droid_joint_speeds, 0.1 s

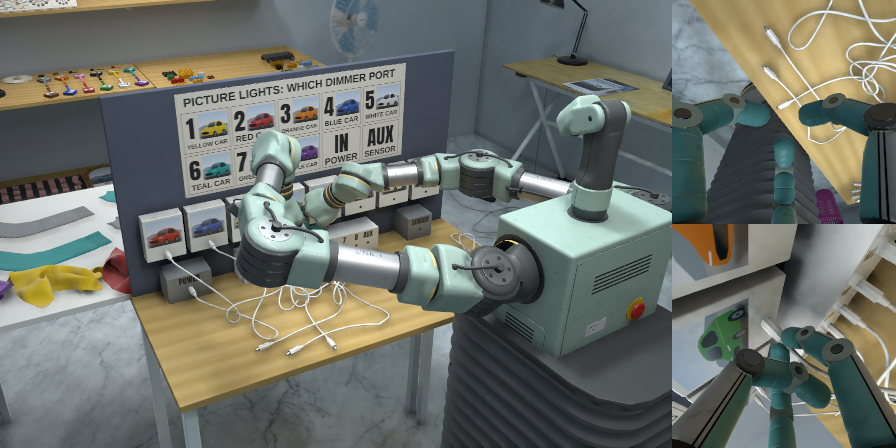R joints 92 -18 -97 47 -134 61 75, 675 246 130, 64 33 -70, -77 33 -54, 14, tips 0 28 101, 5 3 147, -12 2 147. L joints 127 68 -112 104 -117 124 -13, 421 415 210, -1 1 -100, 100 -9 -1, 28, tips 0 22 133, 19 -11 133, -19 -10 132. Torso joints 282. Base. Camera -650 927 924, 76 -46 -47, -51 -86 0

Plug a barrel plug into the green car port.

[0.00, 0.00, 0.00, 0.01, 0.00, 0.00, 0.00, 0.80, 0.000, 0.000, 0.000, 0.000, 0.000, 0.000, -0.008, 0.009, -0.010, 0.00, 0.00, 0.00, 0.00, 0.00, 0.00, 0.00, 0.80, 0.000, 0.000, 0.000, 0.000, 0.000, 0.000, 0.000, 0.000, 0.000, 0.000, 0.000, 0.000, 0.00]
